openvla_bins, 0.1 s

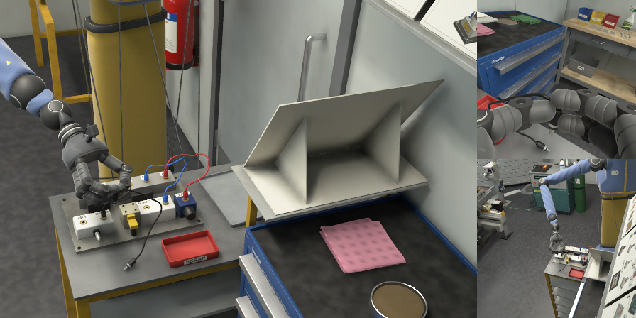R -281 84 1442, 62 73 -30, -67 28 -69, 0, tips 0 -13 159, 15 3 158, -15 12 161. Base. Camera 1116, 6 -82 -57

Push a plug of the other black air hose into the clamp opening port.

130 130 139 124 130 125 0 128 128 128 128 128 128 128 128 128 128 128 128
